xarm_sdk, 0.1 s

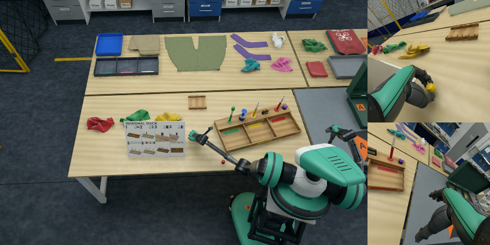R 451 -168 256, 0 0 -100, 100 0 0, 96, tips 15 -12 123, 21 106 124, 4 106 125, -13 107 122, -28 104 102. L 299 693 32, 24 -10 -97, -42 -91 0, 18, tips 15 -31 123, 24 -65 125, 6 -63 124, -9 -40 58, -21 -40 52. Base. Camera -625 506 1725, 51 16 -84, 30 -95 0
right.set_servo_cartesian([450.8, -167.6, 256.2, 180.0, 0.0, 90.0])
right.set_gripper_position(850)
right.move_thumb(14.9, -12.0, 123.1)
right.move_index(21.1, 105.6, 124.2)
right.move_middle(3.9, 106.2, 125.3)
right.move_ring(-12.5, 106.7, 121.6)
right.move_little(-28.2, 104.4, 102.2)
left.set_servo_cartesian([298.7, 693.1, 31.9, -179.7, -15.1, -24.7])
left.set_gripper_position(155)
left.move_thumb(15.2, -31.4, 123.3)
left.move_index(23.7, -65.3, 125.2)
left.move_middle(5.8, -62.5, 124.5)
left.move_ring(-9.5, -40.3, 58.0)
left.move_little(-21.0, -39.9, 52.3)
base.move(0.0, 0.0, 0.0)

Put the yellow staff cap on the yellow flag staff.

right.set_servo_cartesian([450.8, -167.8, 256.2, 180.0, 0.0, 90.0])
left.set_servo_cartesian([300.5, 690.2, 58.6, -179.8, -15.0, -25.0])
left.set_gripper_position(25)
left.move_thumb(16.2, -40.7, 120.8)
left.move_index(22.6, -58.6, 123.3)
left.move_middle(5.9, -58.9, 123.1)
left.move_ring(-9.5, -40.8, 57.3)
left.move_little(-20.7, -40.0, 52.3)
base.move(0.0, -0.1, 0.0)
